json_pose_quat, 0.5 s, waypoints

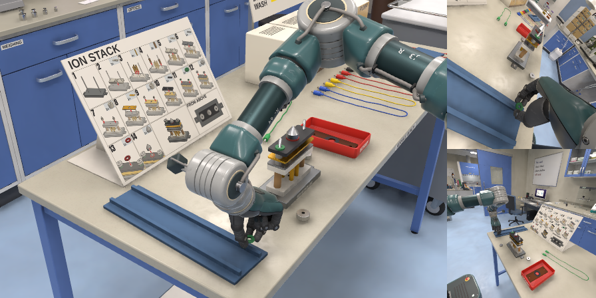R 438 -132 40, 0 -3 -100, -22 -97 3, 11, tips 15 33 124, 24 60 125, 6 60 125, -10 40 60, -21 40 54. Base. Camera 167 528 636, 38 -78 -50, -90 -44 0
{"arm": {"position": [0.438, -0.132, 0.040], "rotation": [0.013, 0.994, -0.112, 0.003], "gripper": 0.011, "thumb": [0.015, 0.033, 0.124], "index": [0.024, 0.060, 0.125], "middle": [0.006, 0.060, 0.125], "ring": [-0.010, 0.040, 0.060], "little": [-0.021, 0.040, 0.054]}, "base": [0.000, 0.000, 0.000]}

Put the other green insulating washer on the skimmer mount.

{"arm": {"position": [0.438, -0.132, 0.076], "rotation": [0.012, 0.997, -0.078, 0.002], "gripper": 0.000, "thumb": [0.016, 0.042, 0.122], "index": [0.023, 0.054, 0.123], "middle": [0.006, 0.056, 0.123], "ring": [-0.010, 0.041, 0.057], "little": [-0.021, 0.041, 0.052]}}
